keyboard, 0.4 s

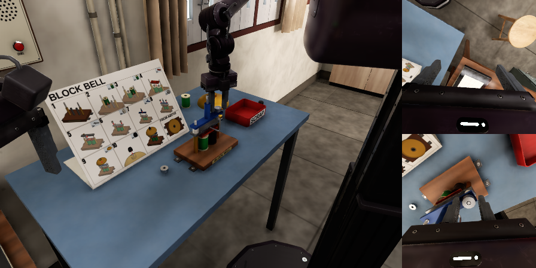R 58 412 786, 0 100 0, 91 0 41, 36. L -219 224 205, 0 100 0, -29 0 -96, 110. Base. Camera 1382, 0 56 83, 100 0 0

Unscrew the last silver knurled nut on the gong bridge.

R> f1 e52
